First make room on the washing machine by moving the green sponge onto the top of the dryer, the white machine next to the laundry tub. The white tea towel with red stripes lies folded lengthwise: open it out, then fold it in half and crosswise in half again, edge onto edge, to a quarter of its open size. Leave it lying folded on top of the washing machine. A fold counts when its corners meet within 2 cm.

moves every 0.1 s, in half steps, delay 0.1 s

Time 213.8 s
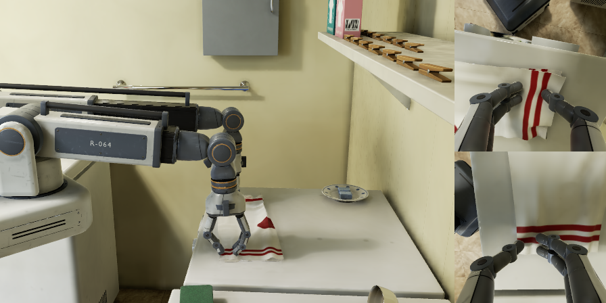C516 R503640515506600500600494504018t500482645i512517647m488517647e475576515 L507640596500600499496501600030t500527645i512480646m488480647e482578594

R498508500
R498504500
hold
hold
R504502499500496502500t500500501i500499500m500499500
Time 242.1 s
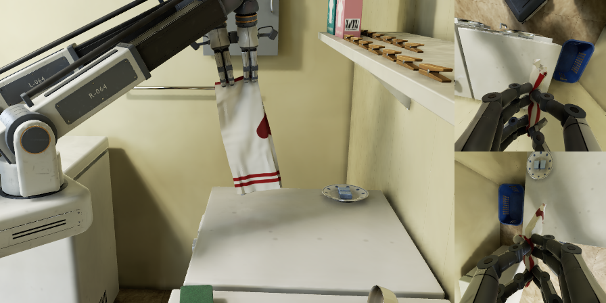C516 R520551602507598518506518402000t500493643i512508645m488508645e496502580 L504553602519598492497509600000t500510643i512495645m488495645e469504603

hold
hold
hold
hold
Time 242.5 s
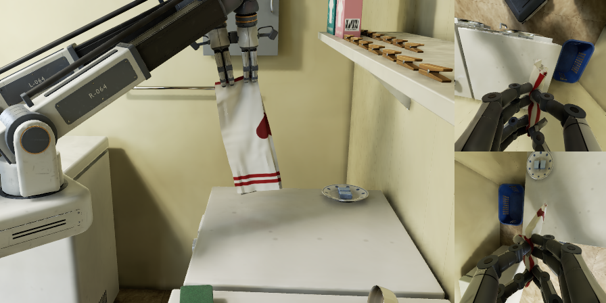C516 R520551602507598518506518402000t500493643i512508645m488508645e496502580 L504553602519598492497509600000t500510643i512495645m488495645e469504603

R492496500 L491496498
R487496499 L487498497500500502500
R477496498501500498500 L479498497
R470498497 L473498499
R467498498 L467496500500500502500
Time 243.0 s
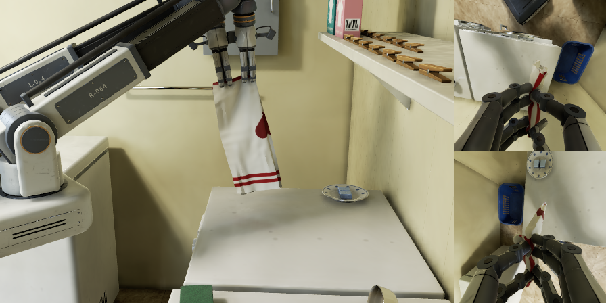C516 R518550602508598519506518402000t500493643i512508645m488508645e494502579 L502553602518598492497509600000t500510643i512495645m488495645e468504603

R465498499502500500500 L465498499
R464500497 L467498498499500502500
R466502496502500500500 L466500496499500502500
R471506493 L471506493499500504500
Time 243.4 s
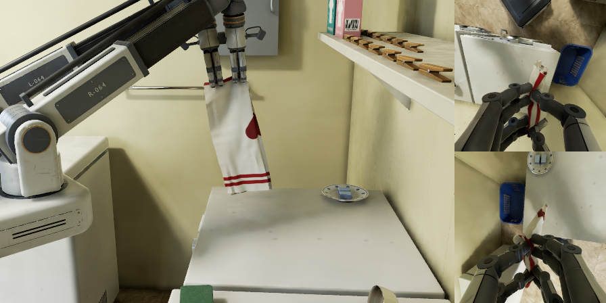C516 R510551602509598520506519402000t500493643i512508645m488508645e486504577 L494553601517598491497509600000t500510643i512495645m488495645e461505603

R478514487500500502500 L478516487499500504500
R484524479499500504500 L486526479498500507500
R491532471499500504500 L491532471496500507500
R496534460499500504500 L496534462496500507500
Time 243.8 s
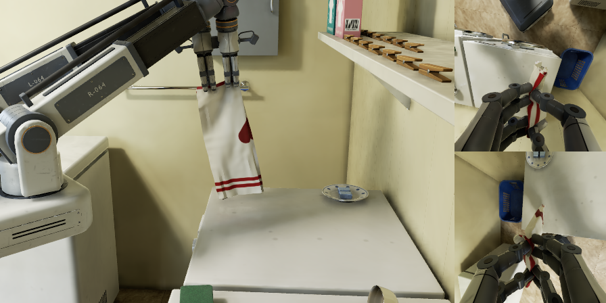C516 R507554599507598520505520402000t500493643i512508645m488508645e484507575 L491557599514599490497510599000t500510643i512495645m488495645e460508601

R498532451499500504500 L498534453496500507500
R500532442 L498532445496502507500
R499532438499500502500 L499532438496502507500
R500532434499500502500 L500534436496500507500
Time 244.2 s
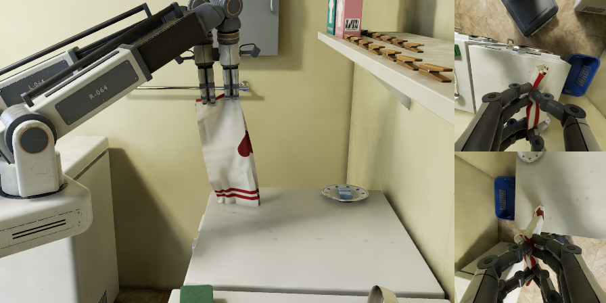C516 R507563588505598520505519402000t500493643i512508645m488508645e484515564 L490565588508599487497513599000t500510643i512495645m488496645e463516592

R502534434499500504500 L502534434497502505500
R503536431499502504500 L502536434497504503500
R502538427497504505500 L501538432497504503500
R502540427497504505500 L503542429497504503500
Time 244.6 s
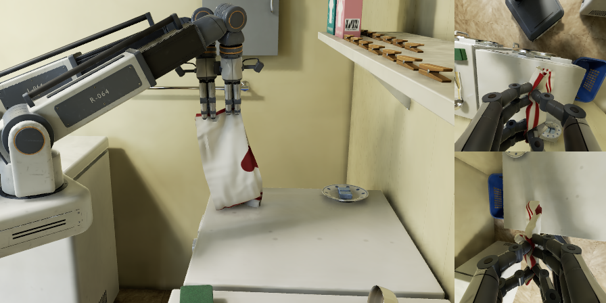C516 R507570576502598519504519402000t500493643i512508645m488508645e485520555 L491572576504599485498515599000t500510643i512495645m488496645e465521584

R504542427497504505500 L503542429497504503500
R506546426499506502500 L503544431499506502500
R506550426500508500500 L506548433499506502500
R506554426500508500500 L506550433498508500500
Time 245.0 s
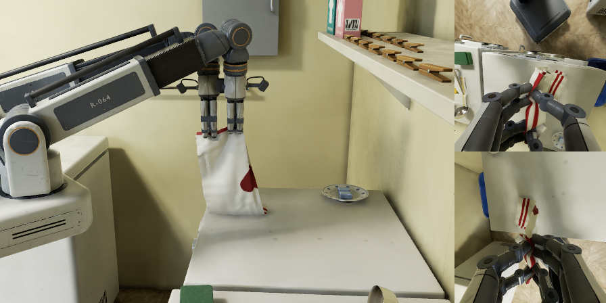C516 R509579560500598518500518402000t500493643i512508645m488508645e486528543 L492582561501599483501517599000t500510643i512496645m488496645e467529573

R507556428500508500500 L506550434498508500500
R509558438500510500500 L506552443498510500500
R510560450500510500500 L509554454500510500500
R511562468500510502500 L512556472500510498500
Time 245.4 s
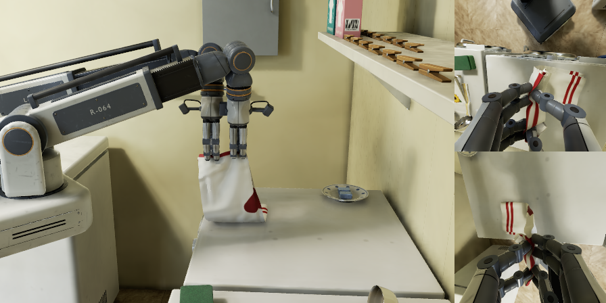C516 R511593544501598519493519402000t500493643i512508645m488508645e487541528 L494595546499598482507518598000t500510643i512496645m488496645e471541560

R511566487500510502500 L512556491501508498500
R512566505500508502500 L513556509503508497500
R513562517500506502500 L512556522504506499500
R512558530 L511552536506504499500
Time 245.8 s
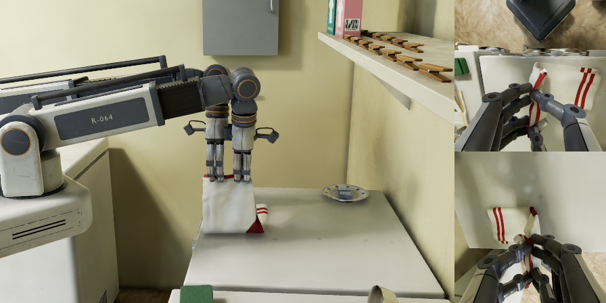C516 R514606542500598520487520403000t500493643i512508645m488508645e489550527 L497606544499599484513516598000t500510643i512496645m488496645e473549559

R510554541502502500500 L510550547506502499500
R507548546502500500500 L508546549505500497500
R507544544502500501500 L508542548507500496500
R504532534502500501500 L505532536506500499500
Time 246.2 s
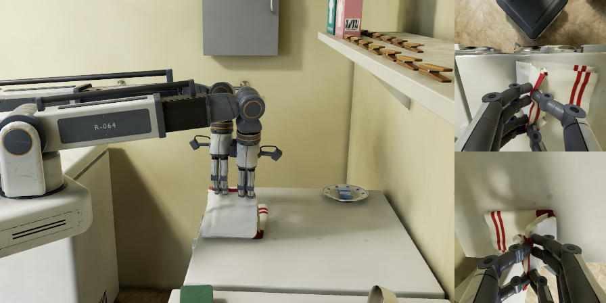C516 R517619551499598521485521403000t500493643i512508645m488508645e493562534 L500618554500599488515512598000t500510643i512496645m488496645e475560565

R502520524 L502520524504500499500
R501508512 L499508513
hold
hold
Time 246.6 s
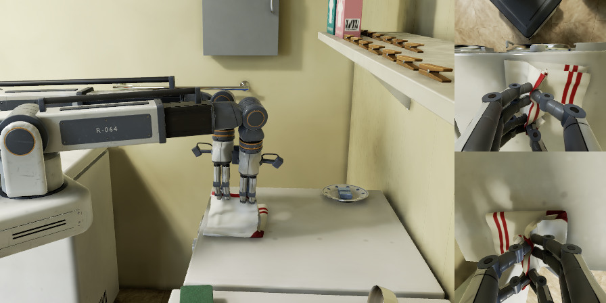C516 R517624555498598522485521403000t500493643i512508645m488508645e494565537 L501622559500600490515510598000t500510643i512496645m488496645e476563567

hold
L498496500
R496496501
R497490505502500500500 L499490502
R499484511504500499500 L498484507502498500500
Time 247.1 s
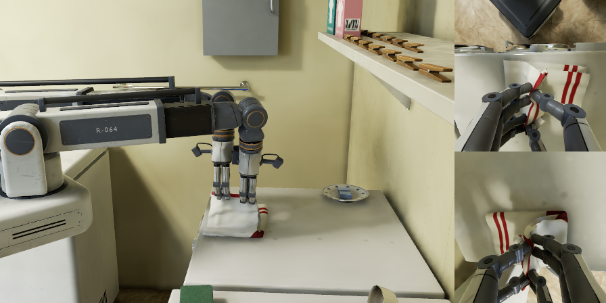C516 R517623555499597522485522404000t500493643i512508645m488508645e493564537 L501622559500600490515509598000t500510643i512496645m488496645e476562567

R499476519506498500500 L499478513504498501500
R499474527507498502500 L498474517504498501500
R502484532507498502500 L500484523504498501500
R503500536504498501500 L500502531506498500500
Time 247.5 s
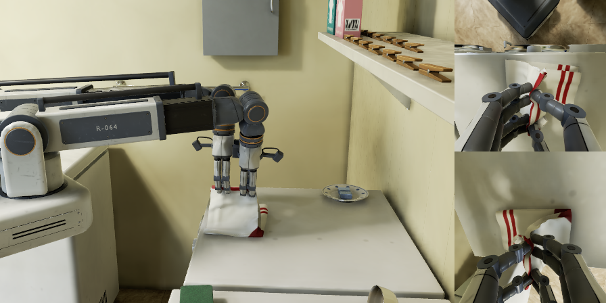C516 R518619560497596527486526405000t500493643i512508645m488508645e495562539 L501618563500600493513507599000t500510643i512496645m488496645e476559569

R502514539504498501500 L501518535506500500500
R503522536505500503500 L501526535
R502526532505500503500 L502530532504500499500
R501528529504500501500 L501530529506500500500
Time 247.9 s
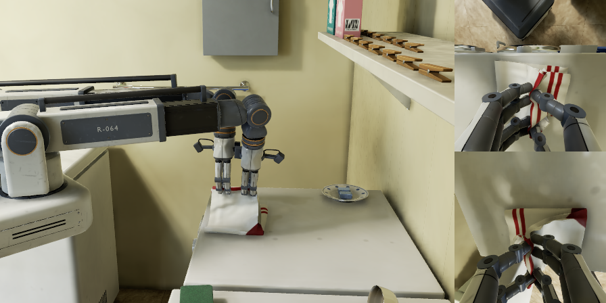C516 R519623567496596529486528405000t500493643i512508645m488508645e496564543 L502622569500600496513504599000t500510643i512496645m488496645e477562572

R501528527504500501500 L500530525
R502528524504500501500 L501528520504500499500
R501524520 L501528518
R500520515 L500526515502500500500
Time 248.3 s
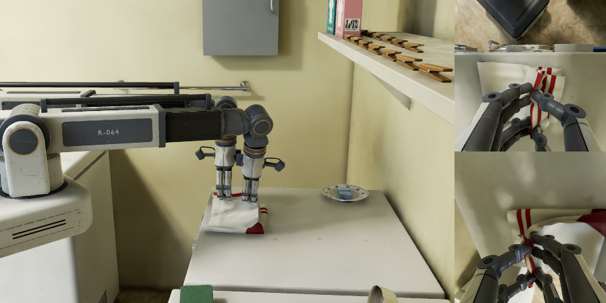C516 R519630572495595532486531406000t500493643i512508645m488508645e498570546 L502629574499600500513501599000t500510643i512496645m488496645e477568575

R498514509 L499518511
R500508506500500500500 L498512507
R499502502
L498500500
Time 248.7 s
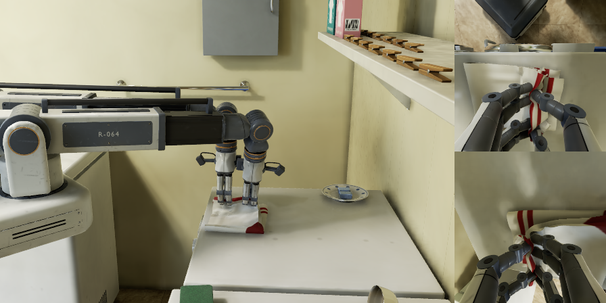C516 R520633574494595532486531406000t500493643i512508645m488508645e499573548 L502633576499600500513500599000t500510643i512496645m488496645e477572577

hold
hold
R498502500507500502500 L498502500508502498500
R500506498513500503500 L498508499514502498500
R499508496515500502500 L497512497514502498500
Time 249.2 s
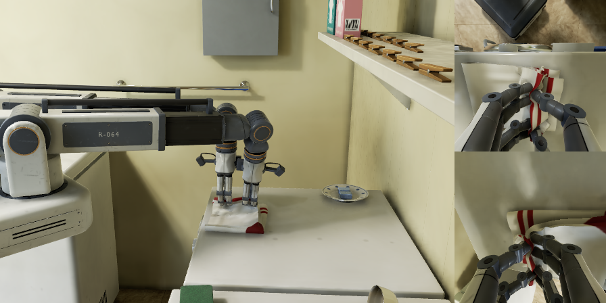C516 R520633574494594533486532406000t500493643i512508645m488508645e499574547 L503634576500600502514498599000t500510643i512496645m488496645e477572576

R497508495513500501500 L497512495510502498500
R497508495508500500500 L496510493
R497508495502500500500 L496510493500500500500
R497506497496500499500 L497510495496500501500
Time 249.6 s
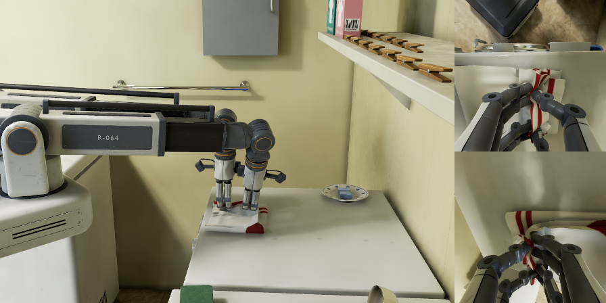C516 R520636574493591542485540410000t500493643i512508645m488508645e500578543 L502637575501600509515491598000t500510643i512496645m488496645e476575571

R497504497493500498500 L497508497492500502500
L498502499
hold
hold
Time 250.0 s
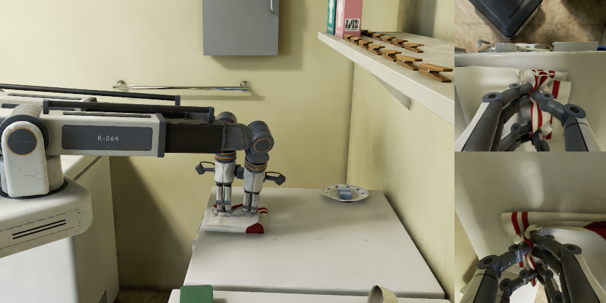C516 R519637573494592539486538409000t500493643i512508645m488508645e499578543 L502639574500600505515495599000t500510643i512496645m488496645e477577572

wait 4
R497498503
hold
hold
R498496499
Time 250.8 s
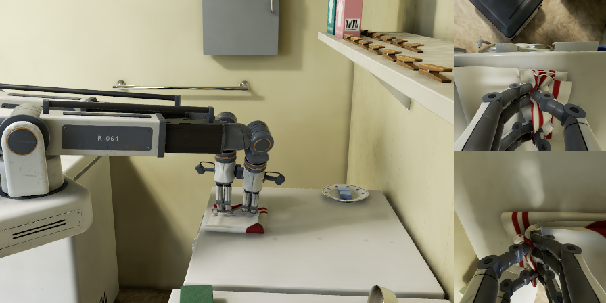C516 R519637573494592539486538408000t500493643i512508645m488508645e499578544 L502639574500600505515495599000t500510643i512496645m488496645e477577572

hold
Rt500501500i500498500m500499500
Rt500496501i500503501m500504501
Rt500490502i500509501m500509501
Rt500488502i500510501m500511501
Rm500508501
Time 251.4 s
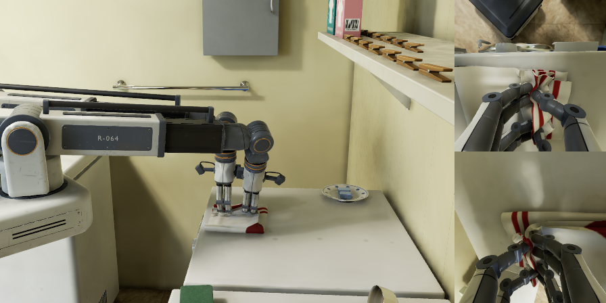C516 R519637573494592539486538408009t500487645i512513646m488513646e499578543 L502639574500600505515495599000t500510643i512496645m488496645e477577572

hold
Ri500502500
hold
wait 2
L498498499504500499500
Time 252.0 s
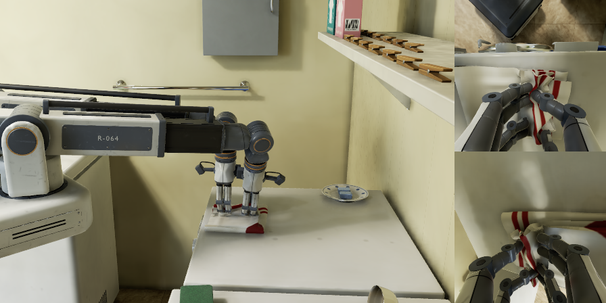C516 R519637573494592539486538408021t500480646i512519646m488518646e499578543 L502639574500600505515495599000t500510643i512496645m488496645e477577572

L498500499510502498500
L498502499510504498500
L498504500502502500500
R498494500 L498504500496500501500
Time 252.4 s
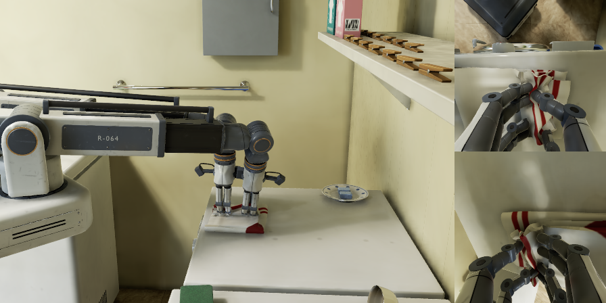C516 R519637573494592539486538408021t500480646i512519646m488519646e499578543 L502639574501599510517490598000t500510643i512496645m488496645e476577570

R498488500 L498502500492500500500i500502500
R498482500 L499500502492500500500
R498478500 L499500504t500499500i500501500m500501500
R498474500 L500500506496500501500i500501500m500500501
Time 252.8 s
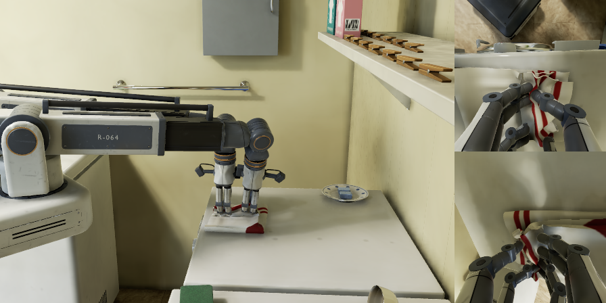C516 R519635573494592539486538408021t500480646i512519646m488519646e499577543 L502640574500600506516494598000t500510643i512496645m488496645e477578572

R498472500 L500498506t500501501i500497501m500497501
R498476500 L500498508498500500500t500505501i500491501m500491501
R498480500 L500500506t500506501i500489501m500490501
R498484500 L500500506498500500500t500508502i500487501m500487501
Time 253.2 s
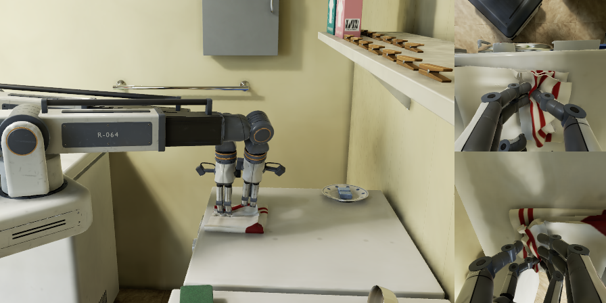C516 R519630573494592539486538408021t500480646i512519646m488519646e499573543 L503640576500600504516496599003t500513644i512492645m488492645e477578574

L499500504t500507501i500488501m500488501
L499500504t500509501i500487501m500487501
L499500504t500504500i500489501m500489501
L500500506t500504500i500488501m500489501
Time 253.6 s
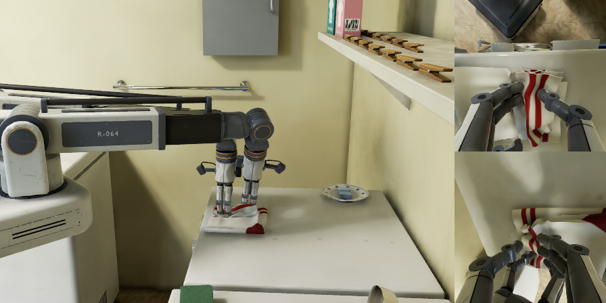C516 R519629573494592539486538408021t500480646i512519646m488519646e499572543 L503640577500600503516497599024t500521646i512481645m488480646e478578576

L500500506498500500500t500501500i500490502m500491501
L499500504
Lt500499500i500495501
Lt500496499i500502500m500503500
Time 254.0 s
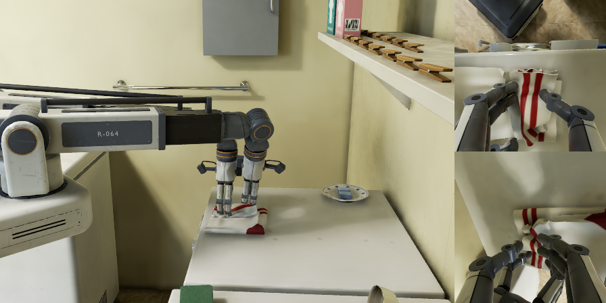C516 R519629573494592539486538408021t500480646i512519646m488519646e499572543 L503640578499600502516498599033t500523645i512473646m488472646e478578577

Lt500492498i500506499m500507499
Li500507499m500508499
Lt500495498
Li500504500
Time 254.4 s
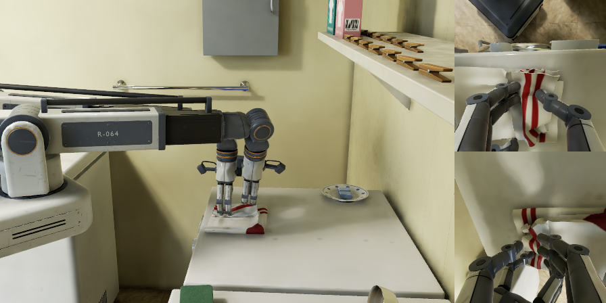C516 R519629573494592539486538408021t500480646i512519646m488519646e499572543 L503640577499600502516498599021t500516644i512478645m488478646e478578577

Lt500499500
Lt500501501i500500501
R498498500498500500500t500497500i500503500m500503500 Lt500502502i500499501m500500501
R498498500496500499500t500492500i500508500m500508500 L498498500495500497500
R500498502491502498500 L499496502491500496500
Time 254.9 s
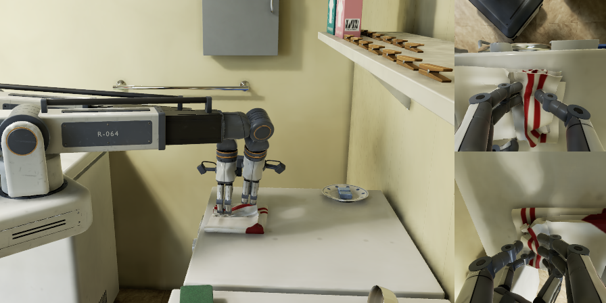C516 R519629573493592538486537408022t500480646i512519646m488519646e499572544 L503640577499600502516498599018t500516644i512480646m488480646e478578577

R501498504485502498500 L499496502484500496500
R501500504481502499500 L499494502478500495500
R499500504479502497500 L497494503474500494500
R501500504479502497500 L497492503474500494500
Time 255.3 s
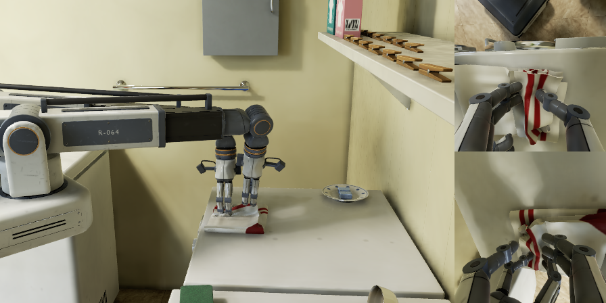C516 R520630573495595530485529405037t500472646i512526646m488526647e499570548 L503640578502600491517508598020t500517645i512480646m488480646e477578583

R501500506479502497500 L499492502474500494500
R501500506478504495500 L499494502478500495500
R501500504478504495500 L499494502483500496500
R501500504479502497500 L498496500489500499500t500507500i500498500m500498500
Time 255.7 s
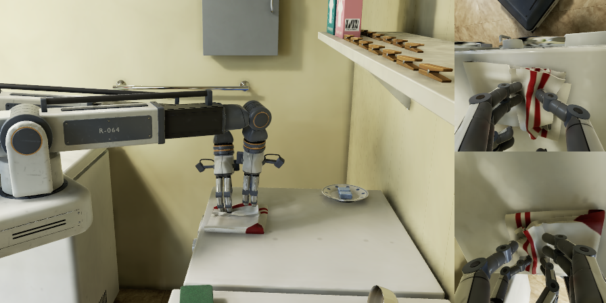C516 R520631574498599513483512402037t500472646i512527646m488526647e498569558 L503639578506596472517526595020t500517645i512479646m488480646e474579593

R501500504481502499500 L498496500494500500500
R500500502485502498500
hold
R498498500498500499500
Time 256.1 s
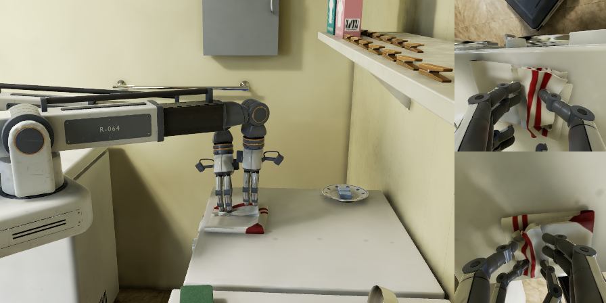C516 R521631574499600501482501402037t500472646i512527646m488526647e498569564 L503638578506595468518530594028t500523645i512478646m488478646e474579595

hold
hold
R498500499t500498500i500503500m500503500
R499504496500498500500t500496500i500504500m500504500
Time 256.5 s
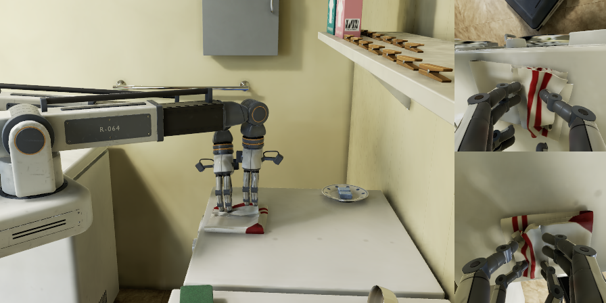C516 R521631574500600500482500402037t500472646i512527646m488526647e498569564 L503638578506595468518530594029t500524645i512478646m488478646e474579595

R500510494
R501514496498498500500
R501520496
R500526498
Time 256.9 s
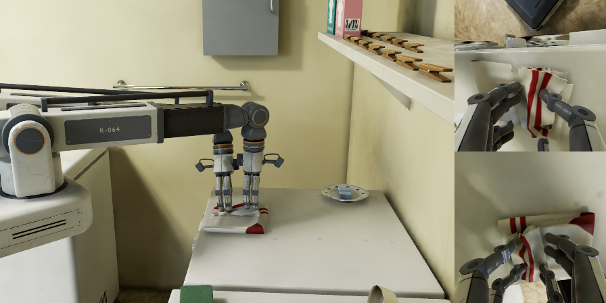C516 R522634574500600500483500401044t500469646i512530647m488530647e499571564 L503638578506595468518530594029t500524645i512478646m488478646e474579595

R498526499
R498522500
R498516500
R498508500t500498500i500502500m500503500
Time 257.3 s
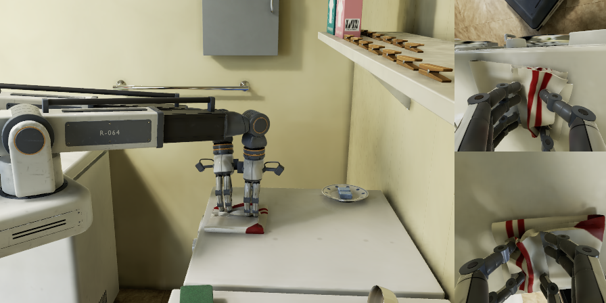C516 R522639573500600499483499401045t500468646i512531647m488530647e499576564 L503638578506595468518530594029t500524645i512478646m488478646e474579595

R499502502502504500500
R501500504502510500500t500496500i500504500m500504500
R501500504502512500500t500495500i500505500m500504500
R501498506502510500500t500494500i500506500m500504500 L498498500
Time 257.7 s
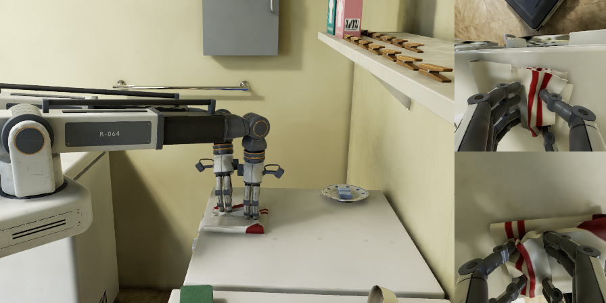C516 R522641574500600500480500402049t500467646i512533646m488533647e499577564 L503638578506595468518530594029t500524645i512478646m488478646e474579595

R503498505500510500500t500492500i500507500m500506500
R503498505500508500500t500493500i500507500m500506500
R503498505500508500500t500492500i500509500m500508500
R501498506500506500500t500492500i500509500m500508500
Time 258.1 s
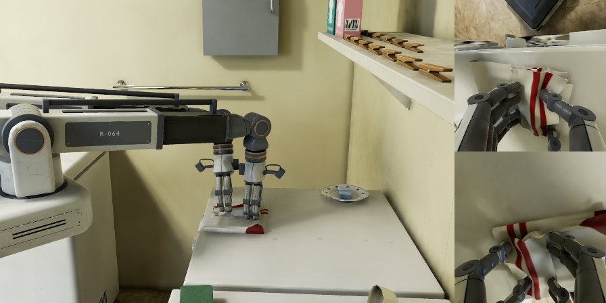C516 R523641575500600500474500404061t500460645i512538646m488538646e500577565 L503639578506595468518530594029t500524645i512478646m488478646e474579595

R500498502498502499500t500492500i500509500m500508500
R499498496498496499500t500491500i500509500m500509500
R499498494498494500500
R498498492498494500500t500496499i500501500m500502500
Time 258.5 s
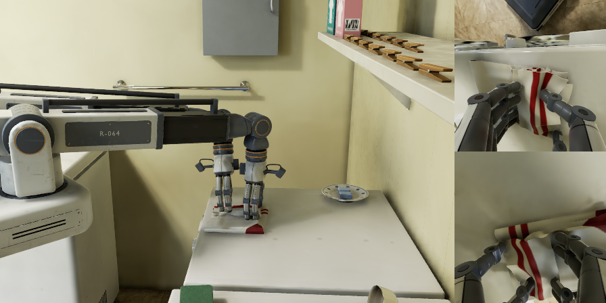C516 R523641575500600499472499404079t500451645i512548646m488547647e500577566 L503639578506595468518530594029t500524645i512478646m488478646e474579595

Rt500504500i500497500m500497500
Rt500510500i500493500m500493500
Rt500512500i500492500m500492500
Rt500509500
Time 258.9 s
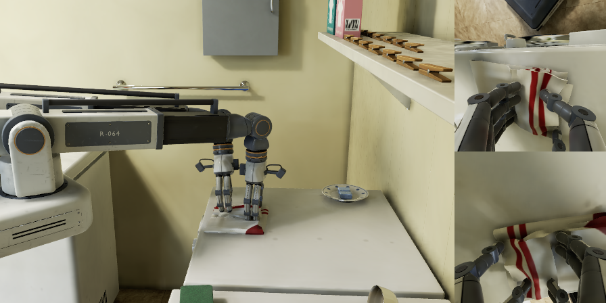C516 R523641574500600498475498403076t500453645i512547646m488546647e501577565 L503639578506595468518530594029t500524645i512478646m488478646e474579595

Rt500506500m500495500
Rt500506500i500494500m500493500
Rm500495500
Ri500495500m500495500
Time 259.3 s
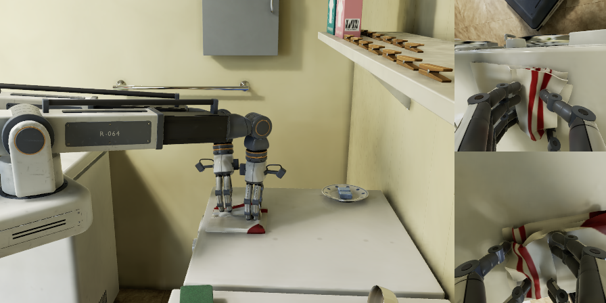C516 R523641574500600498475498403063t500461645i512542646m488541647e501577565 L503639578506595468518530594029t500524645i512478646m488478646e474579595

Rt500502500i500496500m500496500
Rt500502500
hold
Ri500498500m500498500
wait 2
R500492500
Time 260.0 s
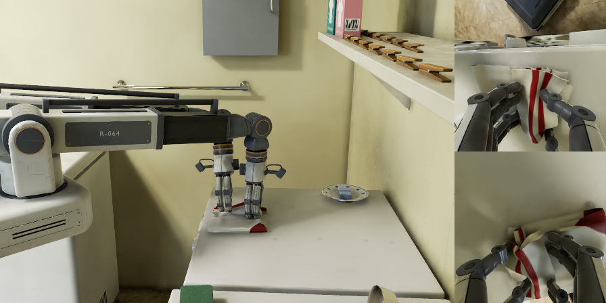C516 R523641574500600498475498403053t500465645i512536646m488535647e501577565 L503639578506595468518530594029t500524645i512478646m488478646e474579595

R500486500
R500476502
R501468504
R506460509
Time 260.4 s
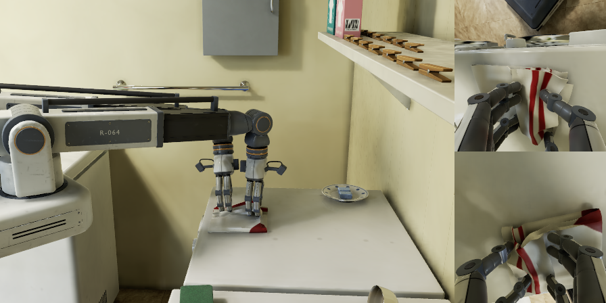C516 R524638575500600498475498403053t500465645i512535646m488534647e501575565 L503639578506595468518530594029t500524645i512478646m488478646e474579595

R509456512t500496500i500503500m500503500
R510460514t500488500i500510500m500511500
R507470511i500510500
R503482505
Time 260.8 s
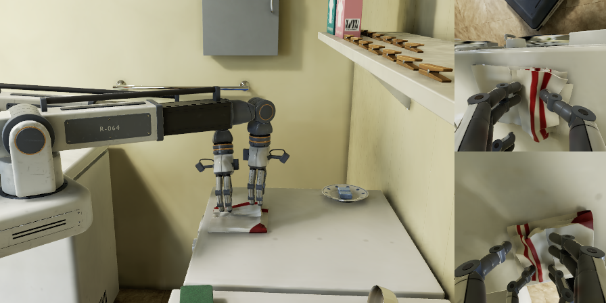C516 R526630577500600498475498403064t500459645i512540647m488540647e503569567 L503639578506595468518530594029t500524645i512478646m488478646e474579595

hold
hold
hold
R494496493502498501500t500503500i500497500m500497500 L498494499t500499500i500502500m500502500
R490496486503494503500t500512500i500489500m500489500 L498492499t500496500i500504500m500504500
